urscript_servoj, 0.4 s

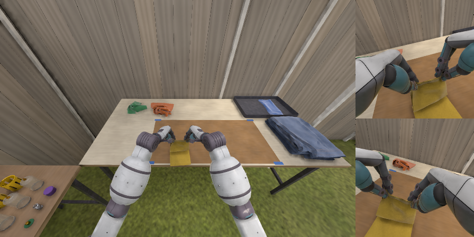R joints 13 12 -14 118 17 -69 26, 608 -67 922, 15 38 -91, 99 0 16, 0, tips 21 53 153, 36 64 155, 5 66 155. L joints 14 12 -18 117 15 -67 31, 610 30 921, 15 -41 -90, -99 0 -16, 0, tips 17 -54 153, 26 -68 156, 5 -68 155. Torso joints 563. Base. Head 0 42. Camera 118 0 1551, 74 0 -67, 0 -100 0
servoj([0.2254, 0.2080, -0.2405, 2.0670, 0.2927, -1.2001, 0.4581]) # right
rq_move(255) # right
set_thumb([0.021, 0.053, 0.153]) # right
set_index([0.036, 0.064, 0.155]) # right
set_middle([0.005, 0.066, 0.155]) # right
servoj([0.2451, 0.2034, -0.3116, 2.0479, 0.2633, -1.1698, 0.5344]) # left
rq_move(255) # left
set_thumb([0.017, -0.054, 0.153]) # left
set_index([0.026, -0.068, 0.156]) # left
set_middle([0.005, -0.068, 0.155]) # left
set_torso([0.563])
set_base([0.000, 0.000, 0.0000])
set_head([-0.0012, 0.7321])

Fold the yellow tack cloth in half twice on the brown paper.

servoj([0.3371, 0.2436, -0.2760, 1.9712, 0.3576, -1.2806, 0.5183]) # right
set_thumb([0.025, 0.079, 0.142]) # right
set_index([0.029, 0.045, 0.147]) # right
set_middle([0.006, 0.056, 0.150]) # right
servoj([0.3612, 0.2394, -0.3482, 1.9498, 0.3413, -1.2477, 0.5857]) # left
set_thumb([0.025, -0.080, 0.142]) # left
set_index([0.029, -0.046, 0.148]) # left
set_middle([0.007, -0.058, 0.150]) # left
set_head([-0.0012, 0.7308])
